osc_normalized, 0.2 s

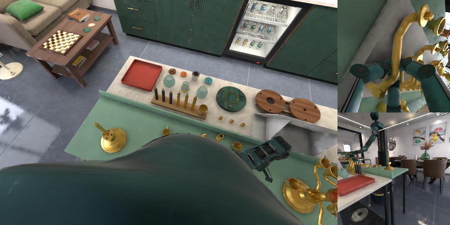R 282 -279 804, -35 61 -71, -1 76 65, 0, tips 0 -6 152, 6 4 153, -7 4 153. Base. Camera 91 18 1602, 44 13 -89, 28 -96 0

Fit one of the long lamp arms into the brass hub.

[0.000, 0.000, 0.000, 0.000, 0.000, 0.000, 0.84, 0.000, 0.000, 0.000, 0.006, 0.003, 0.000, -0.006, 0.004, 0.001, 0.000, 0.000, 0.000]
